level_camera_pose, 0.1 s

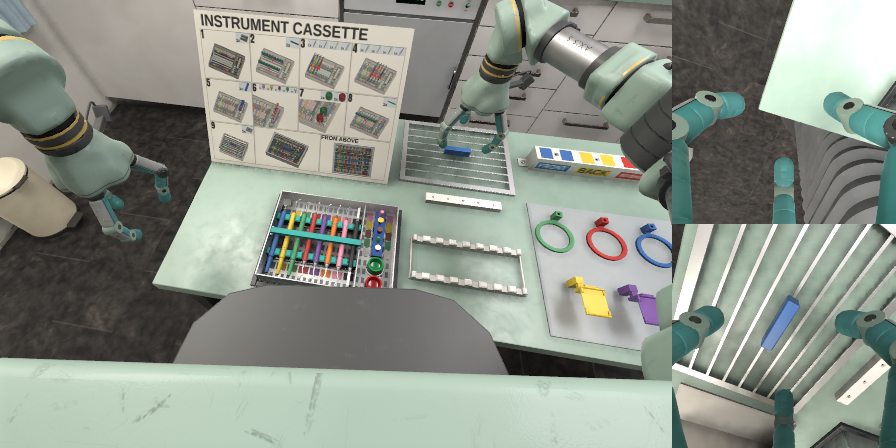R 289 490 521, 0 100 0, -18 0 -98, 93, tips 0 -59 146, 45 26 147, -46 27 147. L -319 413 273, 0 100 -1, 76 0 65, 69, tips 0 43 147, 37 -21 147, -37 -21 147. Base. Head 2 59. Camera 556, 0 86 51, 100 0 0
R572623380500600500482500402093t500500500i500500500m500500500 L420603318500600499576500565069t500500500i500500500m500500500 B500500500 E500500

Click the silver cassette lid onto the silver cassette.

R572628380500600500482500402074t500508500i490494500m510494500 E499499
